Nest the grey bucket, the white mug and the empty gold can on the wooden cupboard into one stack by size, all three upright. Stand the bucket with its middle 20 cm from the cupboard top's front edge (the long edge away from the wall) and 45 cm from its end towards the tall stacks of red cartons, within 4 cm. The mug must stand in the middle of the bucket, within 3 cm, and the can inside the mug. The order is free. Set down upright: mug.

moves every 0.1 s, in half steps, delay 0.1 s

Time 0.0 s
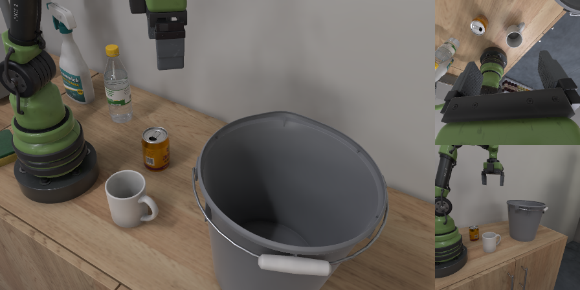C541 R485565384501600500527500404094

hold
R513504498498500501500
R532512498496500501495
R563524493491500501500
R593534491486500500484
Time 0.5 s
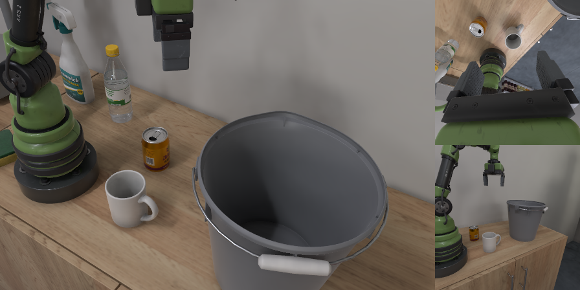C541 R489567383500600498527498404089

R613546489482498498500
R621558490478498496489
R619564494478496493500
R613564496479496490500
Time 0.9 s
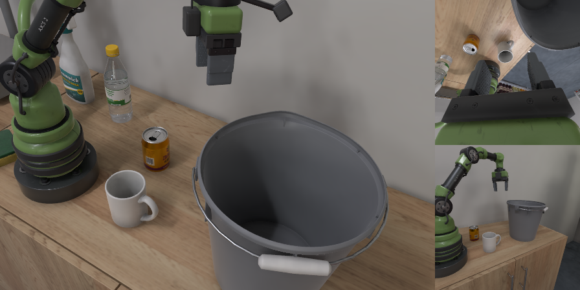C541 R509576381501599486528486405062

R597556497481494489500
R575546497484496487500
R549530501489496491500
R526516499
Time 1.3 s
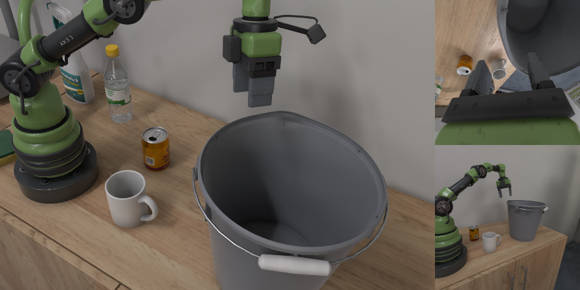C541 R523585381507597477530476408062

hold
hold
hold
R500502500
R499514496
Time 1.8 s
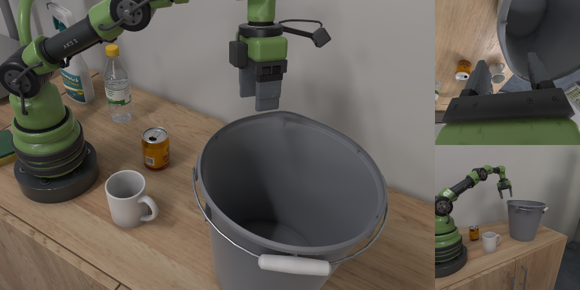C541 R524586381508597476530474408062

R499530491
R499544488
R502554484
R503556486
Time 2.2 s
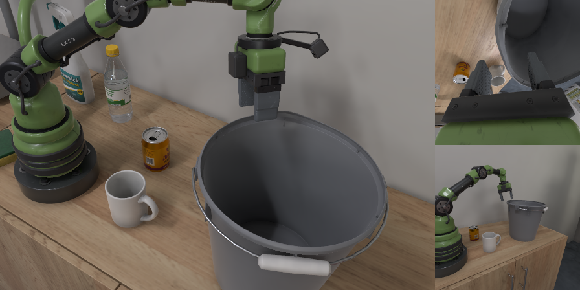C541 R524592379508597476530474408062

R503554486
R504548488
R503540491
R503526493
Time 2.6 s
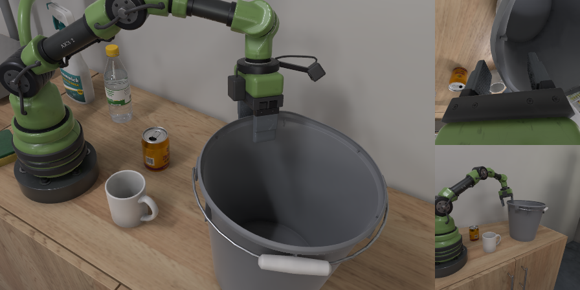C541 R525601377508597476530474408062

hold
hold
R500500500500500500464
hold
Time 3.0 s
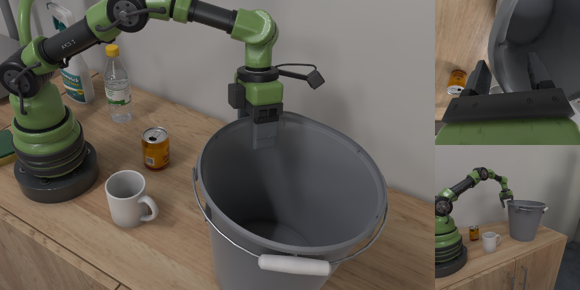C541 R525602376508597476530474408062

hold
hold
R500500500500500500474
hold
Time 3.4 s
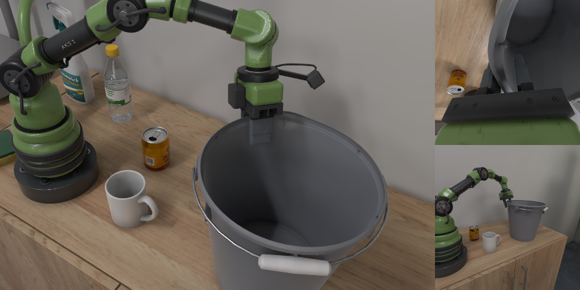C541 R525602376508597476530475408009

hold
hold
R500498500
R500488500497500499500
R500478500496500498500
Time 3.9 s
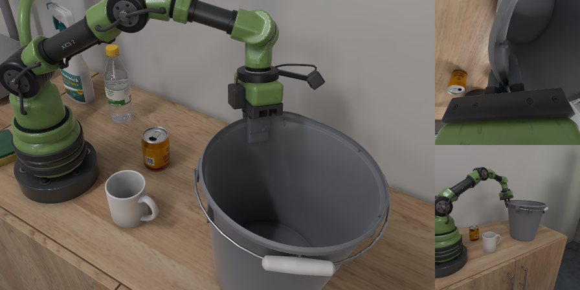C541 R525602376508597477530475408009

R500468500
R502466499493500497500
R501472502
R502482499
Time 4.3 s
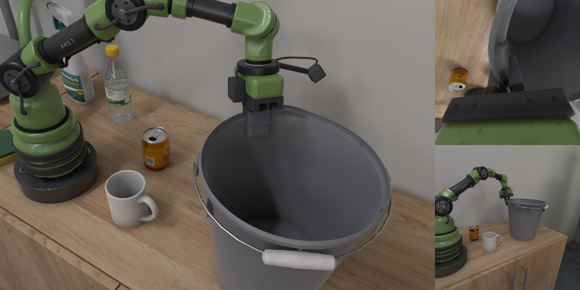C541 R525598377508597476530475408009

hold
R502496499493500497500
hold
hold
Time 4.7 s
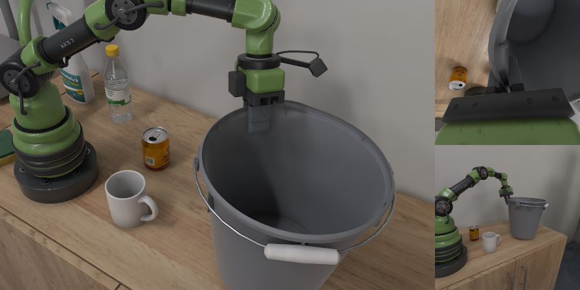C541 R525597377509597475530474408009

R500496500494500499500
hold
hold
R502498499
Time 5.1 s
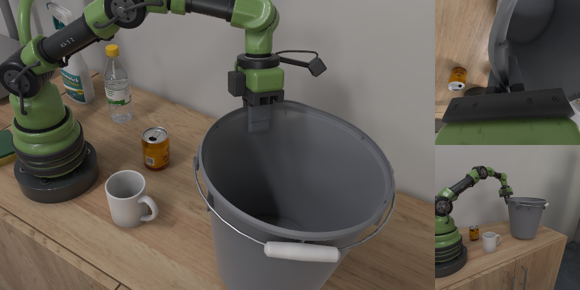C541 R525597377509596474529473408009

R493496504496498498500
R478492515494492499500
R457488529496486501500
R434488542498480501500
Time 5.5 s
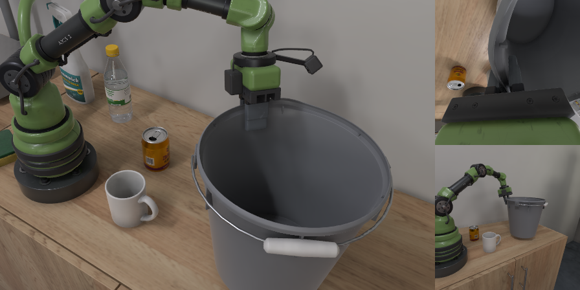C541 R521596379510596474533472410009

R420494549498476501500
R410506553500476500500
R417518544498478501500
R433528533500482500500
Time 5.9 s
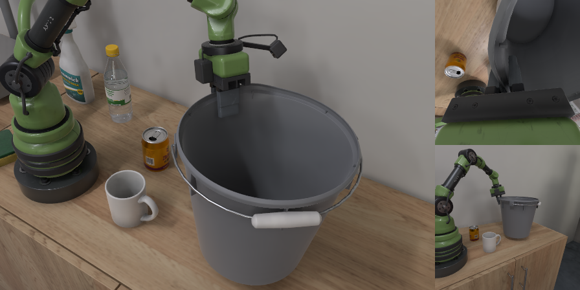C541 R507597388514596477546473415009

R453530520498486501500
R471526510498490501500
R483518504
hold
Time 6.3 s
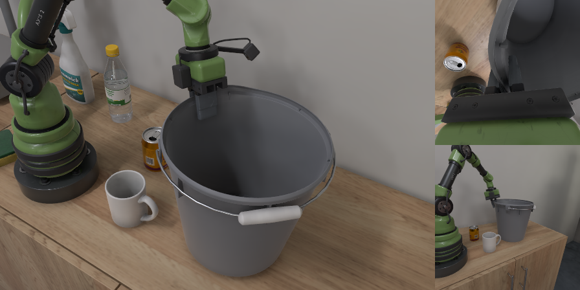C541 R501602390514597480552475418009

R497502499
hold
hold
hold
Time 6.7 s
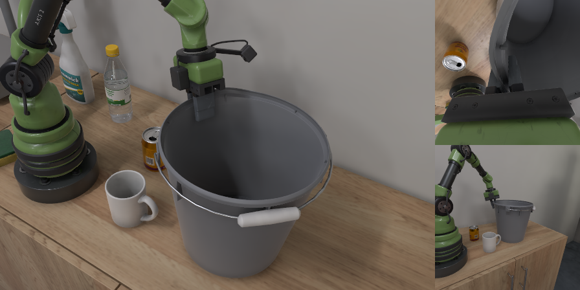C541 R500602390514597479552474419008

R500498500497500499500
hold
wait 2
R502500499500500500540
R502500499500500500540
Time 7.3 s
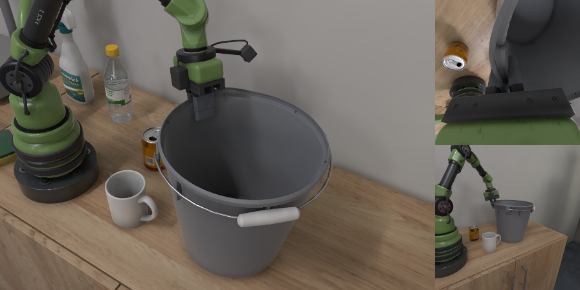C541 R500602390514597479552475419011

R500500500500500500540
R500500500499500498525
hold
hold
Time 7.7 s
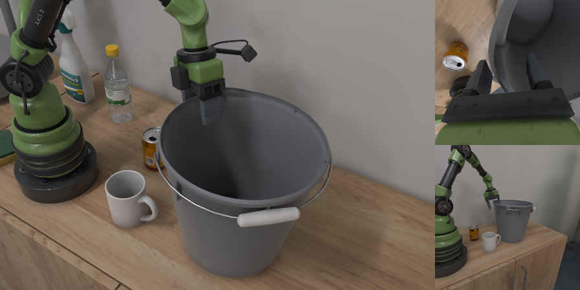C541 R501602390514597479552474419058

R497494502
R493480507501502497500
R486462515498504494500
R473442528498508489500
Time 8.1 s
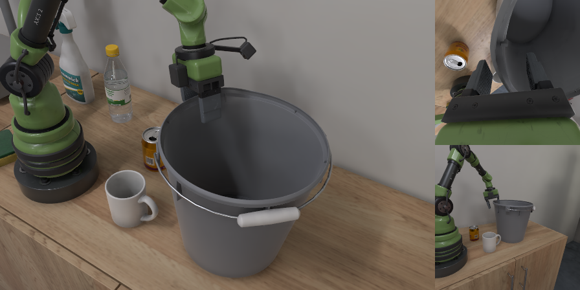C541 R499599391516596478551473418058

R461438539498510489500
R452456547503510493500
R448490552507510500506
R443532555514514507500
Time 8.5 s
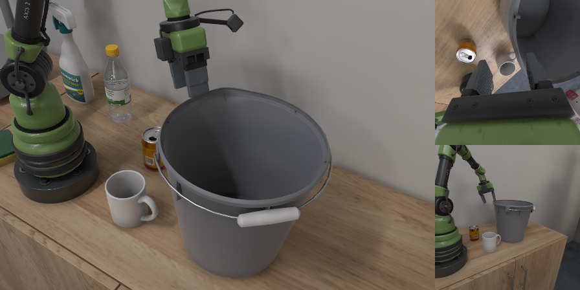C541 R492591399519596478545471415058

R440566555519518514513
R440590548520524518500
R443602541519528521507
R448610538517530522500
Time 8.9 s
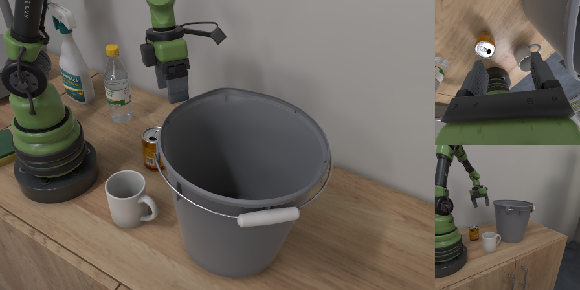C541 R482605408508599486536484408078

R453610534517530522500
R457604529516528520500
R461592521512524518500
R470572516509518513500
